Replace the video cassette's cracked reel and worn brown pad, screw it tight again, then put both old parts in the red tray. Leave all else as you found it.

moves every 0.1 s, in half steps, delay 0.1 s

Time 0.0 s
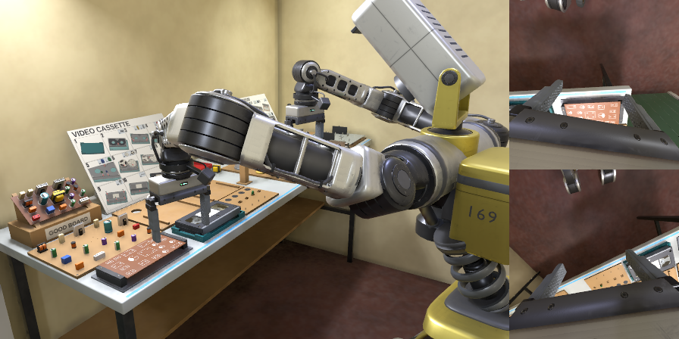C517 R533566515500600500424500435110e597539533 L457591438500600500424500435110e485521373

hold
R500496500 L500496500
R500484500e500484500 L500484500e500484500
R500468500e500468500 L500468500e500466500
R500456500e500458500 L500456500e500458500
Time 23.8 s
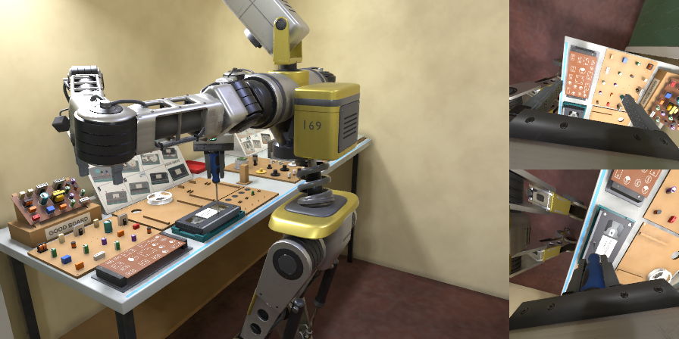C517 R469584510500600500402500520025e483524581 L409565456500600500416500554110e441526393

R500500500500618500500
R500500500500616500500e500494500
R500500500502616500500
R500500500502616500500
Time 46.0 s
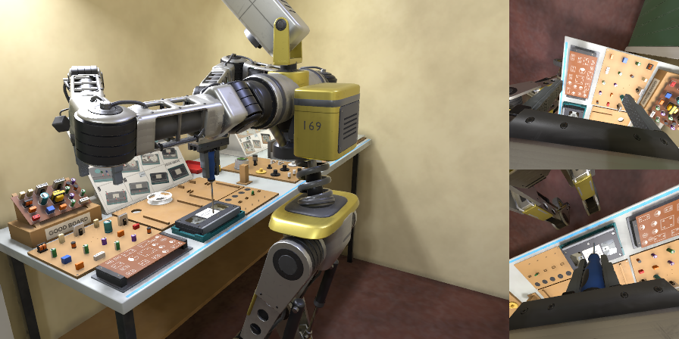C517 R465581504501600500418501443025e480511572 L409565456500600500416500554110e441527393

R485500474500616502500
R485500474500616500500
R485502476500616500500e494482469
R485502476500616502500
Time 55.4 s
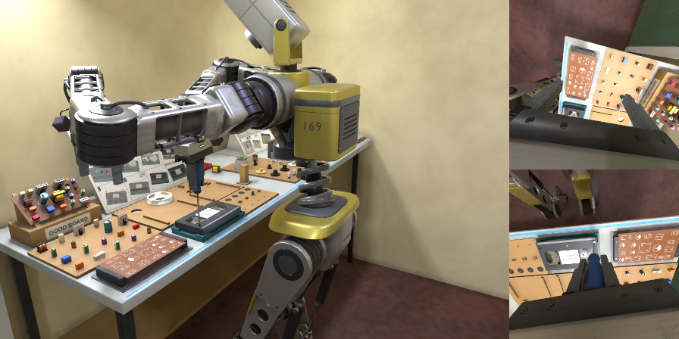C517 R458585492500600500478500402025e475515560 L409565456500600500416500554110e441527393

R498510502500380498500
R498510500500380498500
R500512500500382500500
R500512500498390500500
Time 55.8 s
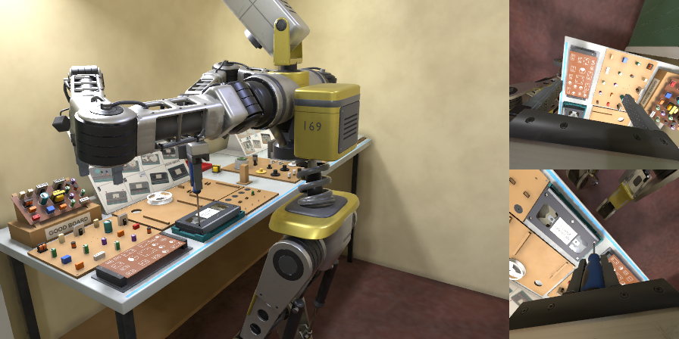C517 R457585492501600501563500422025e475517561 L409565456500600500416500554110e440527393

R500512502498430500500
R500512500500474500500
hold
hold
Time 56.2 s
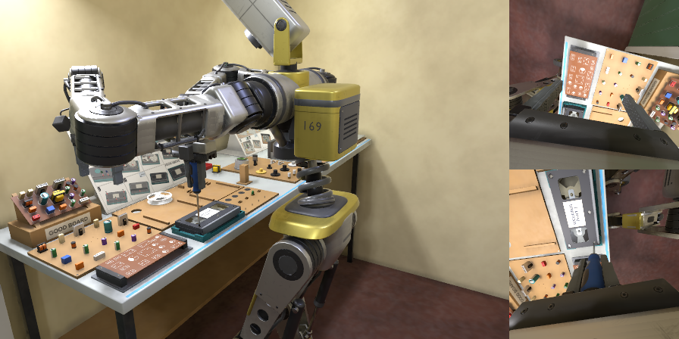C517 R457585492500600501589500454025e475518561 L409565456500600500416500554110e440527393

R500504502
R500496502498506500500
R500494502500548500500
R500496500500592500500
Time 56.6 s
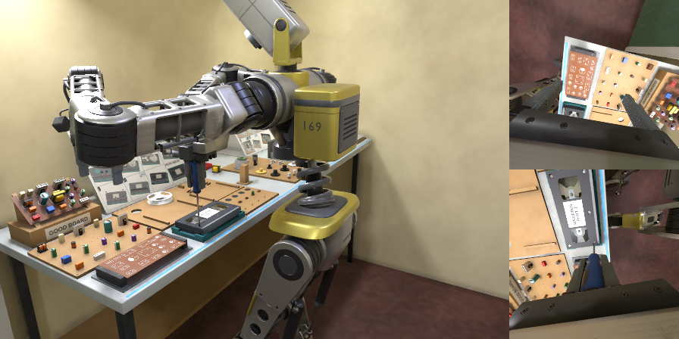C517 R457584492500600500585500448025e475517561 L409565456500600500416500554110e440527393

R500498500500612500500
R500500500500616500500e502484500
R500500500500616500500
R500500500500616500500
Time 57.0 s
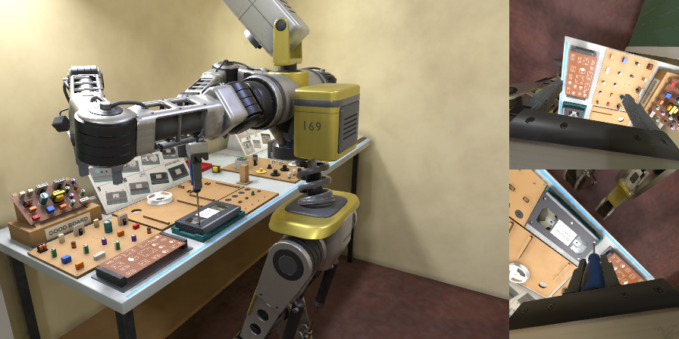C517 R457584492500600500517500401025e476515561 L409565456500600500416500554110e440527393

R500500500500618500500
R500500500500618500500
R500500500500616500500
R500500500500616500500
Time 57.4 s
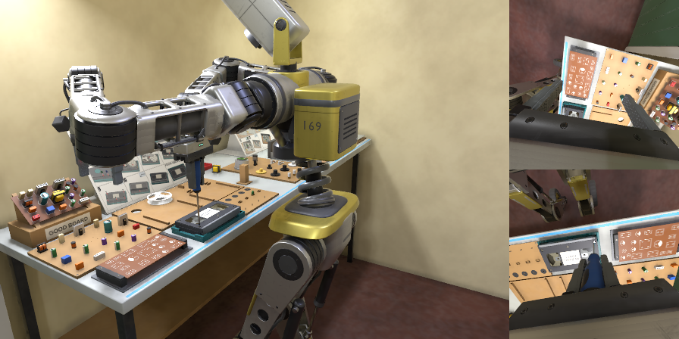C517 R457584492500600500434500425025e476512560 L409565456500600500416500554110e441527393

R500500500500616500500e503478494
R500500500500616500500
R500500500500616500500
R500500500500616500500
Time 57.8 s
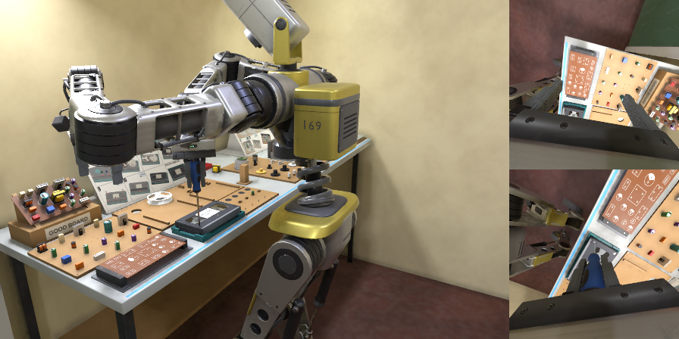C517 R457584492500600500400500505025e476508559 L409565456500600500416500554110e441526393

R500498498500618500500
R500498500502618500500
R500500500502616500500
R500500500500616500500
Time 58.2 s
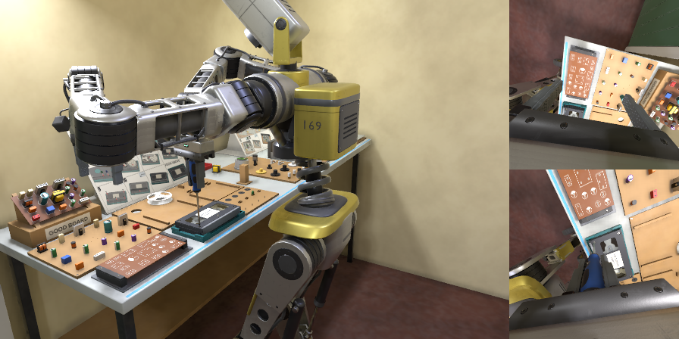C517 R457584492500600500442500581025e477504557 L409565456500600500416500554110e441526393

R500500500500616500500
R500500500500616500500e508470483
R500500500500616500500
R500500500500616500500
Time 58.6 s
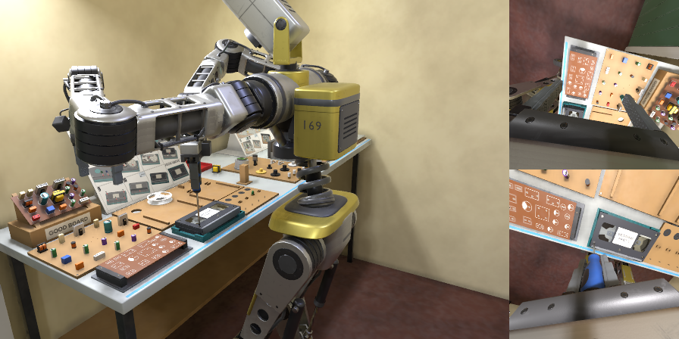C517 R457584492500600500527500596025e479498554 L409565456500600500416500554110e441526393

R500500500502616500500
R500500500502608500500
R500506500500568500500
R500514500500516500500e493516507
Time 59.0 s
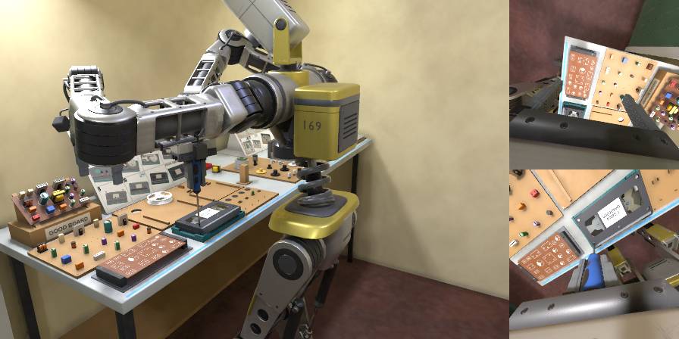C517 R457584492500600501589500546025e481493549 L409565456500600500416500554110e441526393

R500510500500454500500e485538520
R500512500498404500500
R500512502498384498500
R500512500498382500500
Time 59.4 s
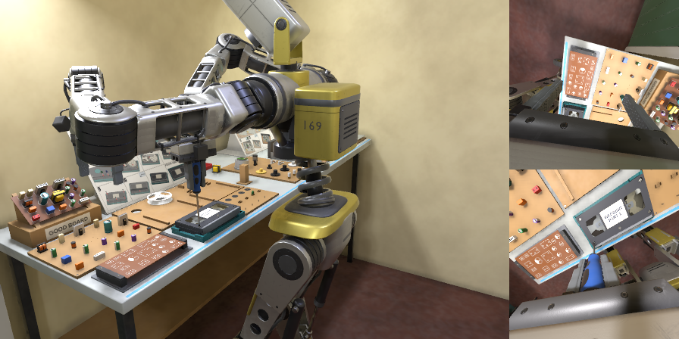C517 R457585492500600500561500579025e478499554 L409565456500600500416500554110e441527393

R500510500500380500500
R500510502500380500500
R500510502500380498500
R500510502500380500500
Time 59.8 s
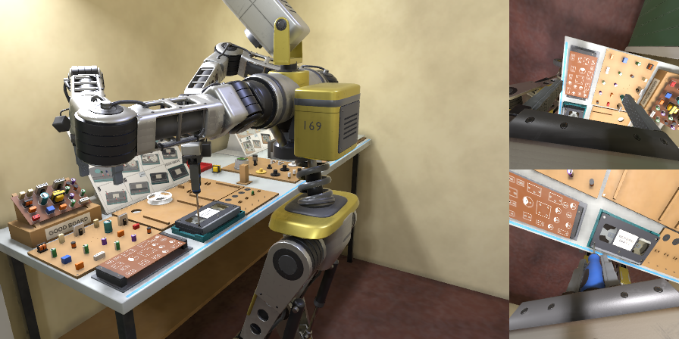C517 R457585492500600500476500597025e477505557 L409565456500600500416500554110e441527393

R502510502500380500500
R500510502500380500500
R500510502500382498500
R500510502500382498500
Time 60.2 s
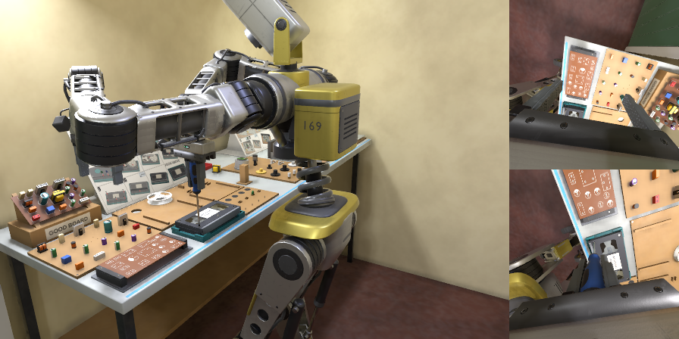C517 R457585492500600500409500542025e476509559 L409565456500600500416500554110e441527393

R500510502500380500500
R500510504500380500500
R500510504500380500500
R500510502500380500500
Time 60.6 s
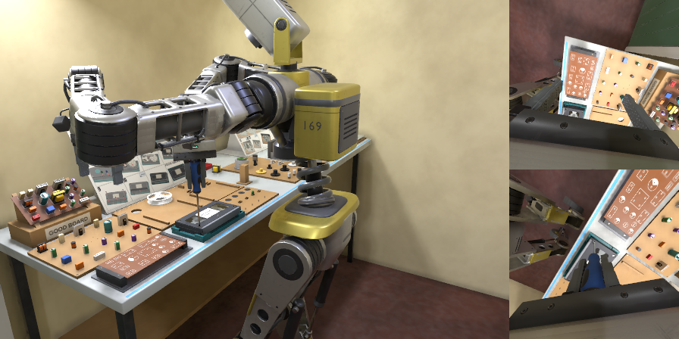C517 R458584492500600500411500455025e476513560 L409565456500600500416500554110e441527393

R500510502500382500500
R500510502500382500500e498508498
R500510502500380500500e498508498
R500510502500380500500
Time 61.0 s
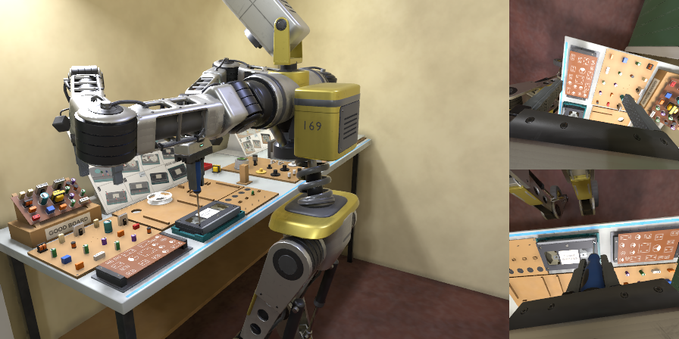C517 R458584492501600500479500402025e476515561 L409565456500600500416500554110e441527393

R500510502500380500500
R500510502500380500500
R500510500500380500500
R500510500500388500500
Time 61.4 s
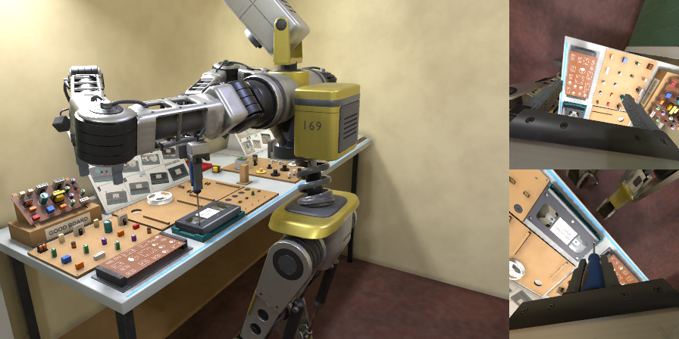C517 R458584492500600500563500423025e475517561 L409565456500600500416500554110e441526393

R500510500500430500500
hold
hold
hold
